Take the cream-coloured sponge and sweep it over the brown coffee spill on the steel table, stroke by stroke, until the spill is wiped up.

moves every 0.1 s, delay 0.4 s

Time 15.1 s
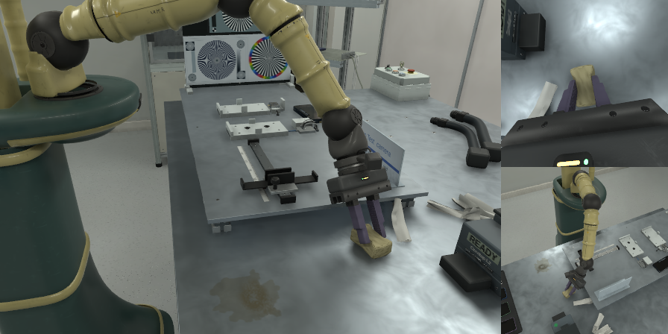C526 R562609400524583450409500458028e499502447

hold
hold
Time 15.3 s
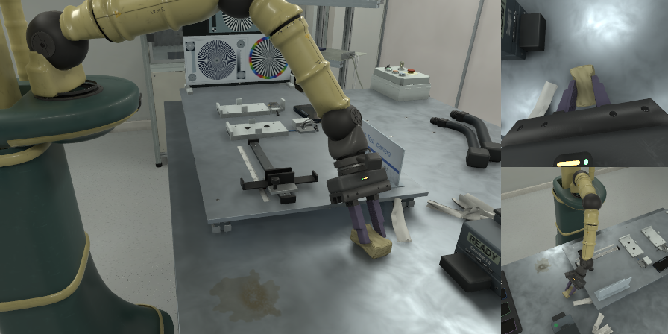C526 R562610400524583450410500457037e499502447

R499496501
R499491502
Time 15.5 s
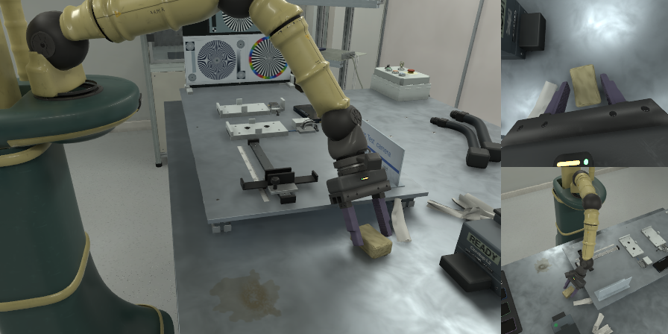C526 R562610400524583450409500458068e499502447

R498482505
R496473508
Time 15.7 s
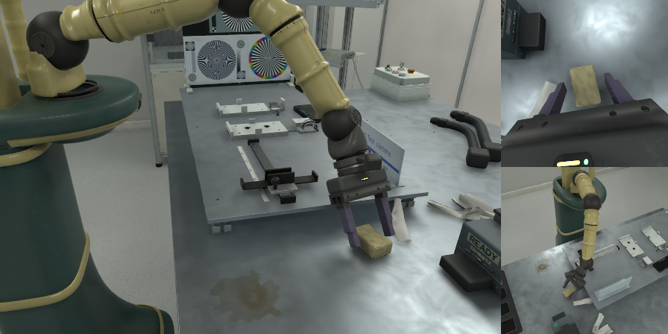C526 R562610400524583450410500457072e499502447

R495465510
R494460510
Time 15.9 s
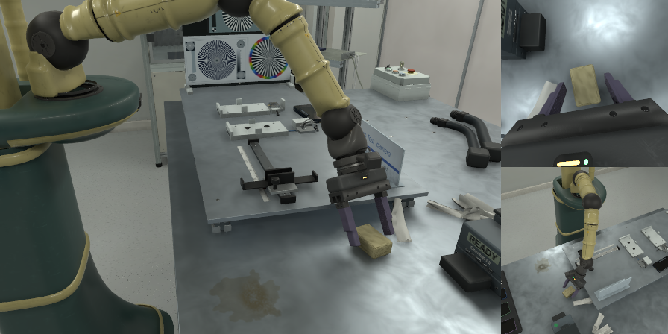C526 R562609400524583450410500457072e498502447

R494461510
R495464510
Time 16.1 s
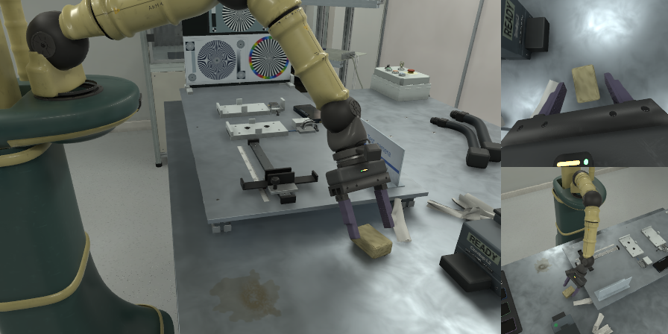C526 R561604401524583450410500457072e498498448

R496473508
R497482505
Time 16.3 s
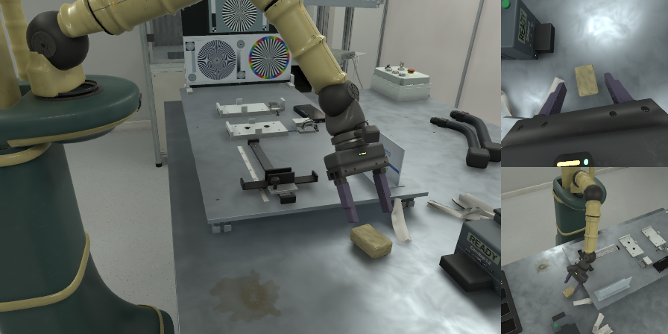C526 R560594404524583450410500457072e494488450

R499491502
hold
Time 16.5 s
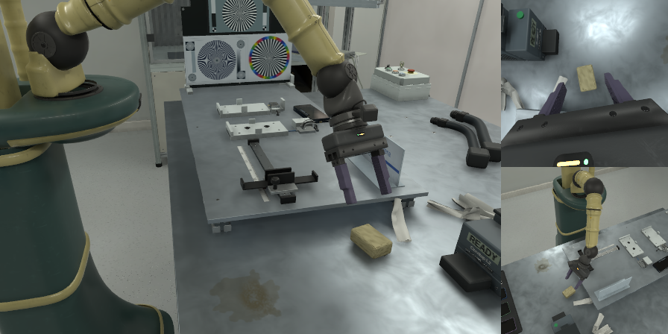C526 R559586406524583450410500457072e491481451

hold
hold
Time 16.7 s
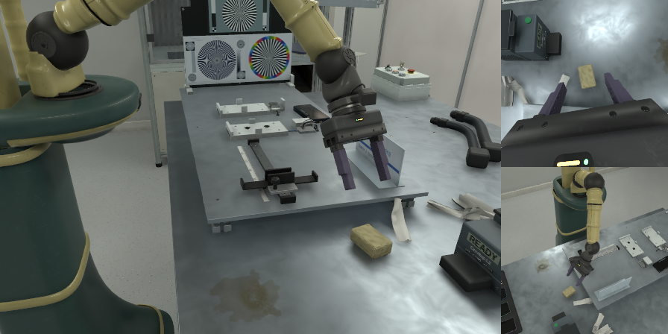C526 R558582407524583450410500457072e490479451

hold
hold
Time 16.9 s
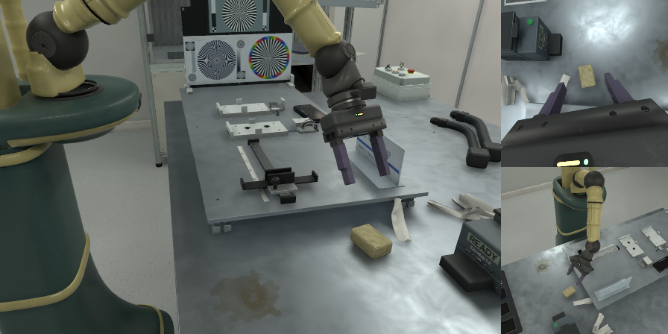C526 R558581408524583450410500457072e489477451

hold
hold
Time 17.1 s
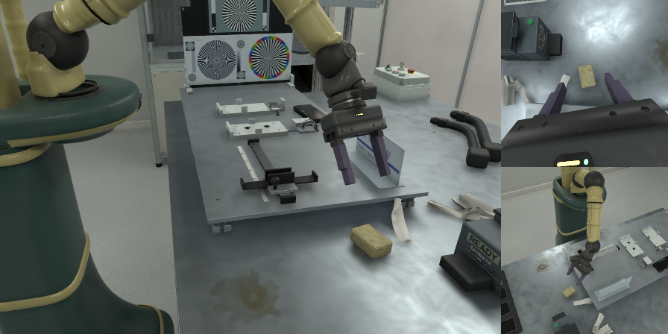C526 R558581408524583450410500457072e489478451

hold
hold
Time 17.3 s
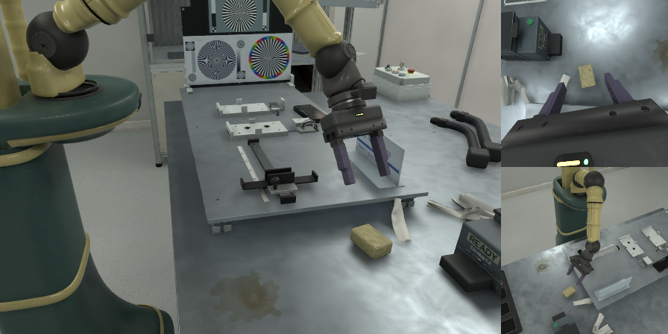C526 R558581408524583450410500457072e489478451

hold
hold
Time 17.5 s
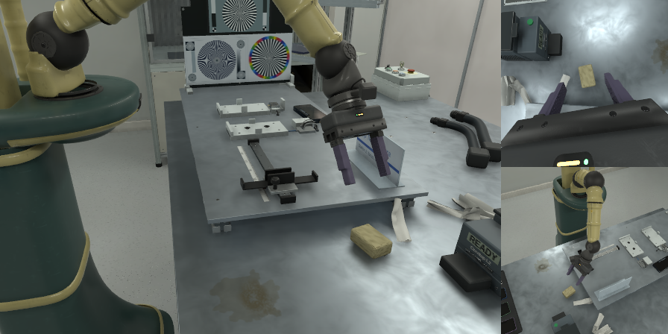C526 R558581408524583450410500457072e489478451

hold
hold
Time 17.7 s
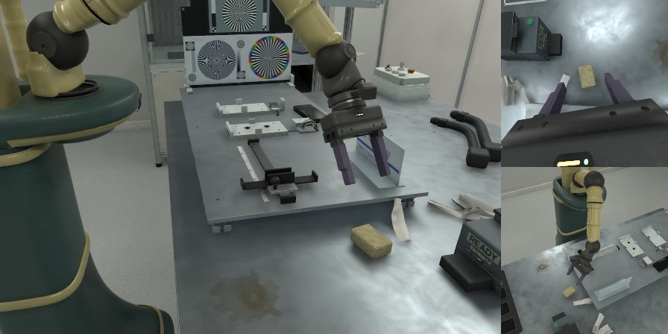C526 R558581408524583450410500457072e489478451

hold
hold
